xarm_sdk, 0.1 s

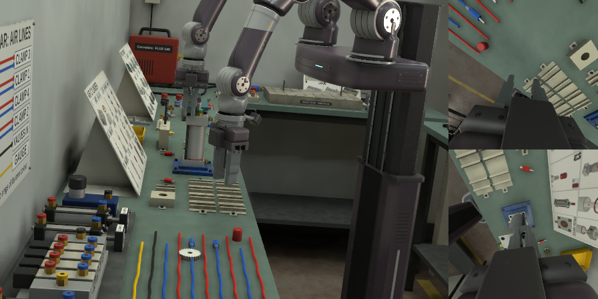R 471 -90 183, 0 0 -100, 96 -27 0, 12. L 473 339 111, 0 0 -100, 34 -94 0, 39. Base. Camera 930 1868 543, -27 -93 -22, -96 26 9
right.set_servo_cartesian([470.7, -90.4, 182.5, 179.8, -0.1, 74.3])
right.set_gripper_position(106)
left.set_servo_cartesian([473.2, 338.9, 110.6, 179.8, 0.1, 19.9])
left.set_gripper_position(350)
base.move(0.0, 0.0, 0.0)

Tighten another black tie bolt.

right.set_servo_cartesian([474.1, -92.9, 182.7, 179.8, 0.0, 46.8])
right.set_gripper_position(2)
left.set_servo_cartesian([473.1, 339.0, 110.6, 179.8, 0.1, 19.9])
base.move(0.0, 0.1, 0.0)
